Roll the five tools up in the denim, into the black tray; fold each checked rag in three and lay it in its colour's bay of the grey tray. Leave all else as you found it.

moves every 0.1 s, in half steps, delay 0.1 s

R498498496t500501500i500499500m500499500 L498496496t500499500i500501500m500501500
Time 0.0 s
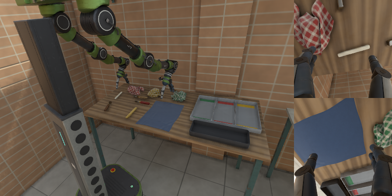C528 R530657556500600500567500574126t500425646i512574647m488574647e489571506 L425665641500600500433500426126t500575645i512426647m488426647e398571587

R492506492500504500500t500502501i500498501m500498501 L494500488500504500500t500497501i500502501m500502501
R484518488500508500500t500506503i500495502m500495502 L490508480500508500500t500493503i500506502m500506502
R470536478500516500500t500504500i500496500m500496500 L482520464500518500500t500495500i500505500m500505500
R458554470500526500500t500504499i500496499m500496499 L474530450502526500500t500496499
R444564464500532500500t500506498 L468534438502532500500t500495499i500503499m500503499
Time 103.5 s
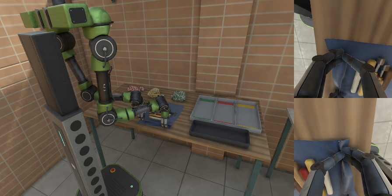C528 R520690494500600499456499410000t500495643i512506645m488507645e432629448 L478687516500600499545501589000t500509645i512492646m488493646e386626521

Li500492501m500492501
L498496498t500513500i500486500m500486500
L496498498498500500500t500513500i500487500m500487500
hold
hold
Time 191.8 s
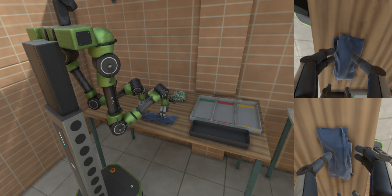C528 R522672505499600506456505411049t500467645i512534647m488533647e442650452 L485669524505600503543495590040t500529645i512472646m488473647e394644521

R508516484500500500500t500510498i500492499m500491498 L514538474
Rt500501500i500498500m500499500 L506524484
R500504496t500509498i500492499m500492499
Rt500499501i500498501m500499501
Rt500505499i500496499m500496499 L498500500
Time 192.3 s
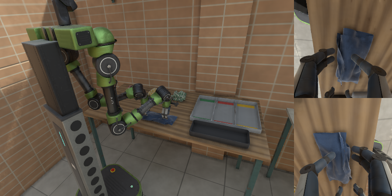C528 R523674503499600506456505411037t500474644i512528646m488527646e442650452 L487675521505600503544495590040t500529645i512472646m488472647e395643520

Rt500497501i500501500m500501500
hold
Ri500501501
hold
R496498500
L498498502
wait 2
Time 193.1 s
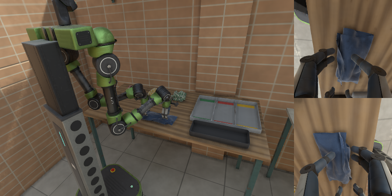C528 R523674503499600506456505411039t500472645i512528647m488527646e442650452 L487675521505600503544495590040t500529645i512472646m488472647e395643520

hold
R504504500502500498500i500499499 L490504498506500498500
R512510498506500494500t500504499i500496499m500497500 L480510494514500496500t500496499i500503499m500504499
R524518496510500490500t500503500i500496500 L468520490524500492500t500497500i500503500m500503500
R530524494514500488500t500504500i500497500 L458526488530500488500t500496499m500504499
R530532494514500488500t500511497i500491498m500491498 L456532488532500486500t500489497i500509498m500509498
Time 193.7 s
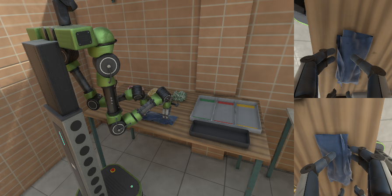C528 R525676503501600508456508411034t500474645i512525646m488525646e441650451 L485676520507599508544489589036t500527645i512474646m488474646e392644519

R526538496512500488500t500501500i500499500m500499500 L458536490530500488500t500496501i500504501m500504501
R518540498t500508498i500492499m500493499 L470540494522500492500t500494499i500505499m500505499
R508538500t500497502i500501501m500501501 L482538498514500496500t500502502i500499501m500499501
R502532500t500504500i500497500m500497500 L490534500t500502501
R498524500t500497502i500503501m500502501 L496526500i500499501
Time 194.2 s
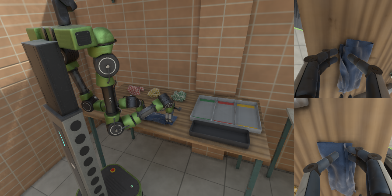C528 R530683503507599515457517411020t500481644i512518646m488519645e439650451 L479683519513596526542471586023t500520644i512480646m488480646e383647519

R498514498
Rt500497501
hold
hold
hold
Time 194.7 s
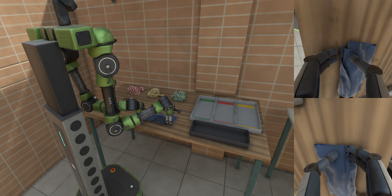C528 R530686503508598516457517412025t500478646i512521647m488521646e438649450 L478686519514595527542469585026t500522645i512479647m488479646e383647519

hold
hold
R496498500t500502500i500499500m500499500 L496500500t500499500i500501500m500501500
R496500498t500507498i500495499m500495499 Lt500493498i500506498m500505499
R496500498t500505500i500495500m500496500 Lt500496500i500505500m500504500
R496500496t500505500m500496500 L498502498t500496500m500507500
